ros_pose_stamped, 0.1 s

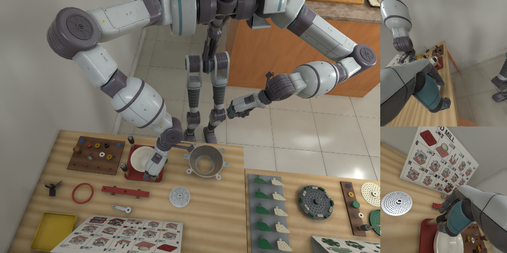R 587 -387 130, -14 -12 -98, 73 -68 -2, 25, tips 20 35 153, 34 80 154, 9 80 153. L 414 24 225, -3 -2 -100, 2 100 -2, 23, tips 21 -28 153, 22 -88 154, 9 -54 93. Base. Camera 936 -322 1113, -49 11 -87, 17 98 3
right_pose: {position: {x: 0.5874, y: -0.3870, z: 0.1301}, orientation: {x: 0.913, y: 0.396, z: -0.089, w: 0.029}}
right_gripper: {position: 0.0247}
right_thumb: {thumb_x: 0.0200, thumb_y: 0.0351, thumb_z: 0.1532}
right_index: {index_x: 0.0338, index_y: 0.0802, index_z: 0.1544}
right_middle: {middle_x: 0.0093, middle_y: 0.0802, middle_z: 0.1533}
left_pose: {position: {x: 0.4144, y: 0.0239, z: 0.2253}, orientation: {x: -0.010, y: -1.000, z: 0.010, w: 0.012}}
left_gripper: {position: 0.0231}
left_thumb: {thumb_x: 0.0215, thumb_y: -0.0279, thumb_z: 0.1530}
left_index: {index_x: 0.0221, index_y: -0.0885, index_z: 0.1542}
left_middle: {middle_x: 0.0086, middle_y: -0.0543, middle_z: 0.0929}
base: {forward: 0.0000, left: 0.0000, turn_left: 0.000}

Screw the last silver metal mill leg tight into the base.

right_pose: {position: {x: 0.5850, y: -0.3875, z: 0.1310}, orientation: {x: 0.769, y: 0.633, z: -0.068, w: 0.046}}
right_gripper: {position: 0.0252}
right_thumb: {thumb_x: 0.0201, thumb_y: 0.0350, thumb_z: 0.1532}
right_index: {index_x: 0.0338, index_y: 0.0806, index_z: 0.1543}
right_middle: {middle_x: 0.0093, middle_y: 0.0810, middle_z: 0.1543}
left_pose: {position: {x: 0.4141, y: 0.0234, z: 0.2255}, orientation: {x: -0.010, y: -1.000, z: 0.009, w: 0.012}}
left_gripper: {position: 0.0233}
left_thumb: {thumb_x: 0.0213, thumb_y: -0.0276, thumb_z: 0.1531}
left_index: {index_x: 0.0218, index_y: -0.0885, index_z: 0.1542}
left_middle: {middle_x: 0.0085, middle_y: -0.0542, middle_z: 0.0926}
